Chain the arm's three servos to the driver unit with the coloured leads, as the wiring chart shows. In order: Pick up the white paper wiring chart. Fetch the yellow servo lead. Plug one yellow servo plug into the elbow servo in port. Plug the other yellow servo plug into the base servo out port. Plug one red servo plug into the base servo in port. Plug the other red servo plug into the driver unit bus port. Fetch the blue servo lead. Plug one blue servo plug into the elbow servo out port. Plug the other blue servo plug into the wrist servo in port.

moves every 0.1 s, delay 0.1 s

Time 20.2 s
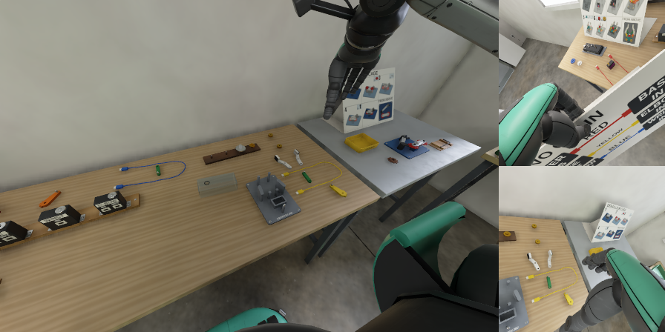C544 R549543347500600500539500592096t515488623i521606624m504606625r487607622l472604602e612525290 L351541183516599499599484493000t514461624i519448626m505449624r488450621l473446609e424535137

hold
Rm500499500
Ri498500500m500488501r500494501l500499500
Ri496500500m500457488r500467498l502482507
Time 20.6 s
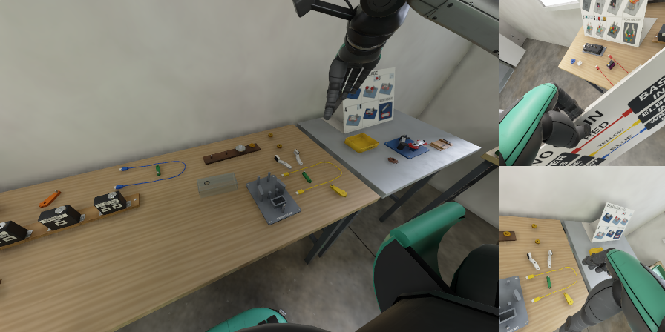C544 R549543347500600500539500592096t515488623i521606624m504604626r487606622l472604602e612525290 L351541183516599499599484493000t514461624i519448626m505449624r488450621l473446609e424535138

Ri495500500m501442464r502438474l505451500
Rm502455454r502444453l507437475 Li501513494
Ri498500500m502479465r503468451l505455455
Rm501495485r502493471l503483458
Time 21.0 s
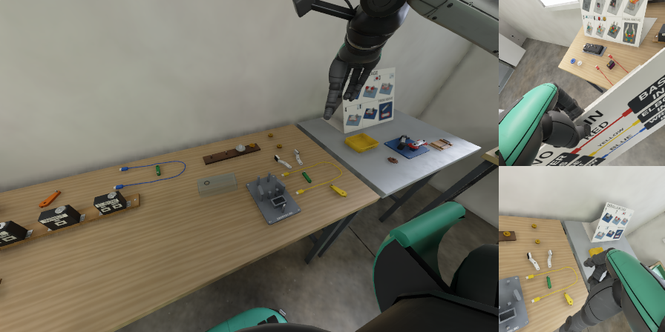C544 R549543347500600500539500592072t515488623i516604624m506545582r490541580l478539582e612525290 L351541183516599499599484493000t514461624i519448625m505449624r488450621l473446609e424535137

Rm501498493r500499491l500499479
Rm500500495r500500498l501500496
R504504504t500505501i500495501r500500496l501501497
R511514511t500510501i500490501
